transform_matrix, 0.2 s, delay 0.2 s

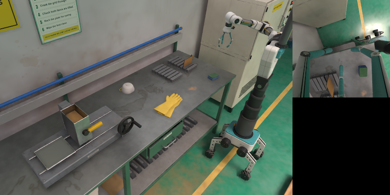R 519 -291 224, 4 -3 -100, -63 78 -4, 75, tips 0 -42 200, 38 22 200, -39 22 200. Base. Camera -269 1853 1250, 50 -60 -63, -76 -65 1
matrix: -0.778 -0.627 0.037 0.519 -0.628 0.778 -0.025 -0.291 -0.013 -0.043 -0.999 0.224; gripper: 0.075; thumb: 0.000 -0.042 0.200; index: 0.038 0.022 0.200; middle: -0.039 0.022 0.200
base: 0.000 0.000 0.000

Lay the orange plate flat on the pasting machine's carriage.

matrix: -0.540 -0.839 0.069 0.600 -0.841 0.540 -0.025 -0.179 -0.016 -0.072 -0.997 0.216; gripper: 0.055; thumb: 0.000 -0.030 0.198; index: 0.026 0.016 0.198; middle: -0.027 0.015 0.198
